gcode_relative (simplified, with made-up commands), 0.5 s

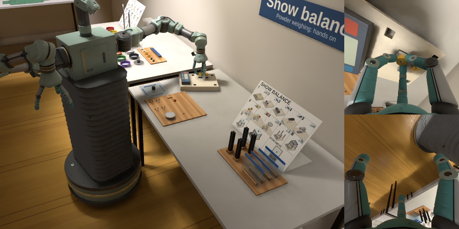R 339 -328 305, 0 0 -100, 0 100 0, 142, tips 0 -82 147, 71 41 147, -71 41 147. L 221 718 67, 8 2 -100, -38 93 -2, 20, tips 0 18 146, 15 -11 146, -16 -5 146. Base. Camera 1520 -662 1029, -62 54 -58, 64 77 2

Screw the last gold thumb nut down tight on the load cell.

T1 G91 G1 X0.3 Y-0.2 Z-0.2
T2 G91 G1 X0.0 Y0.7 Z0.2 A3.4 B3.2 C-61.7 S5.0
T2 M100 (index) -0.7 1.9 -0.5
T2 M100 (middle) 0.4 -2.7 0.1
